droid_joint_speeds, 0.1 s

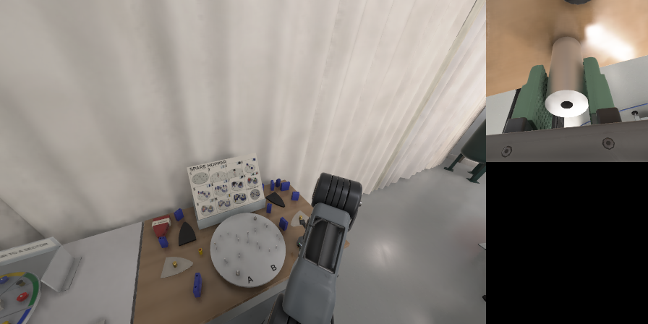R joints 53 45 116 0 19 -45, 295 -314 858, 0 0 -100, -14 -99 0, 31. Torso joints 594. Base. Camera 22 132 1643, 78 -33 -54, -39 -92 0

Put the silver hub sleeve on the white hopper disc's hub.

[-0.02, -0.30, 0.12, 0.00, 0.18, 0.02, 0.77, 0.000, 0.000, 0.000, 0.00]
